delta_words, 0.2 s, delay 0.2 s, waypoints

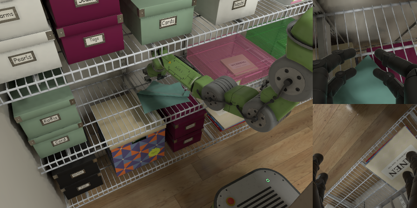R 623 909 974, 0 100 0, -95 0 32, 126, tips 18 -74 147, 18 74 147, -18 74 147, -18 -74 147. L -19 816 1007, -16 82 55, 96 0 27, 28, tips 18 22 147, 18 -22 146, -18 -22 147, -18 22 146. Camera 1532, 0 71 70, 100 0 0

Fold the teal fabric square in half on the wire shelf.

R right 0 tipaway 0t500500500i500500500m500500500r500500500 L right 8 down 26 away 6 cw 2 open 1t500500500i500500500m500499500r500500500
